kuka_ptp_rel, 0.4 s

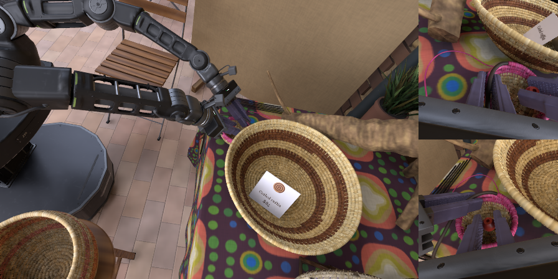R joints -15 64 0 55 -19 15 -8, 838 39 62, 73 33 -60, 46 -88 8, 21. L joints 12 71 31 45 -13 20 -44, 881 90 46, 75 -44 -50, -50 -86 0, 13. Torso joints 373. Camera 711 -438 659, 7 57 -82, 98 11 15

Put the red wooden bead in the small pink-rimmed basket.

R: PTP_REL {A1 0.39, A2 2.33, A3 0.50, A4 -2.89, A5 0.02, A6 0.54, A7 -0.53}
R: GRIP(18.4)
L: GRIP(10.4)
